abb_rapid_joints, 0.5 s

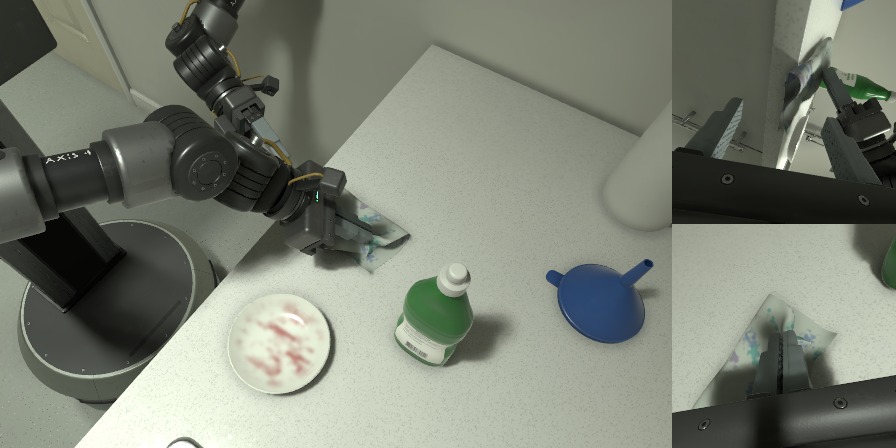R joints 90 -18 -110 58 -37 -21 -51, 657 218 34, 60 42 -69, 58 -82 0, 2. L joints 43 59 -107 136 66 -40 -62, 474 255 10, 91 -26 -31, 30 -8 95, 77. Torso joints 738. Camera 824 -94 651, -29 42 -86, 82 57 1
T_ROB_R: MoveAbsJ [89.9,-17.7,-110.2,57.9,-37.4,-20.9,-51.3], vmax, fine, tool0;
T_ROB_R: g_MoveTo 1.7;
T_ROB_L: MoveAbsJ [42.5,58.5,-107.4,136.0,65.6,-39.8,-61.9], vmax, fine, tool0;
T_ROB_L: g_MoveTo 76.5;
Set_torso [738.1];

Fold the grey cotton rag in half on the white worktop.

T_ROB_R: MoveAbsJ [88.5,-18.3,-111.2,55.3,-35.9,-20.0,-52.8], vmax, fine, tool0;
T_ROB_R: g_MoveTo 0.0;
